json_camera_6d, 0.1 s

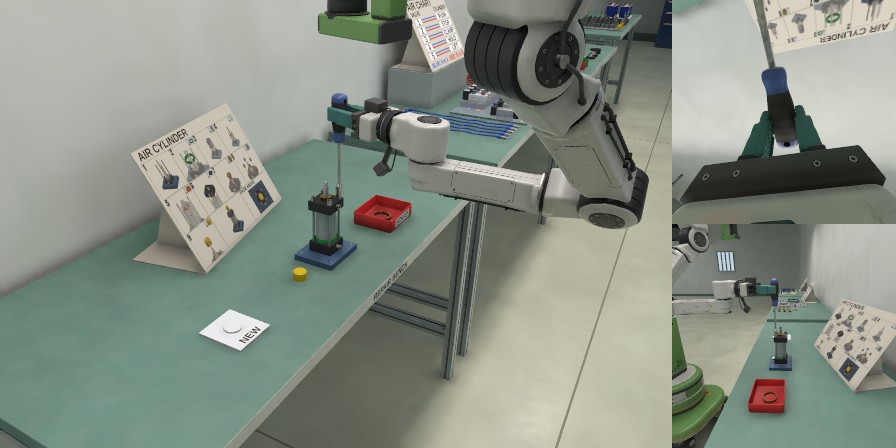R 8 -234 1229, -73 -33 60, -68 33 -65, 32. Base. Camera 684, 1 -89 -45
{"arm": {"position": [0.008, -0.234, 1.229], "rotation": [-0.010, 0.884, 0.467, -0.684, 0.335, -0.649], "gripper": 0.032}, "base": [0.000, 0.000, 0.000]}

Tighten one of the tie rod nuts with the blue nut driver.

{"arm": {"position": [0.008, -0.232, 1.231], "rotation": [-0.010, 0.885, 0.466, -0.700, 0.326, -0.635], "gripper": 0.000}, "base": [0.000, 0.000, 0.000]}
